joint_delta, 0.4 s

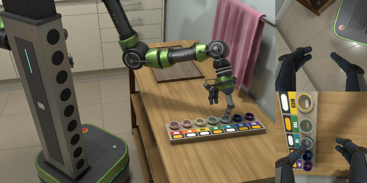R joints 75 16 93 -31 -82 -132, 157 -740 818, 0 0 -100, 59 80 0, 76, tips 0 -47 146, 12 47 146, -12 46 147. L joints 8 -43 123 0 -99 0, 189 236 688, 34 5 -94, -93 -14 -34, 49, tips 0 34 146, 12 -33 147, -12 -33 147. Torso joints 577. Base. Camera -733 -982 1482, 67 49 -55, 58 -81 -3

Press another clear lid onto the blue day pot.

R490519488497488504499t500500500i500500500m500500500 L500500500500500500501t500500500i500500500m500500500 B500500500
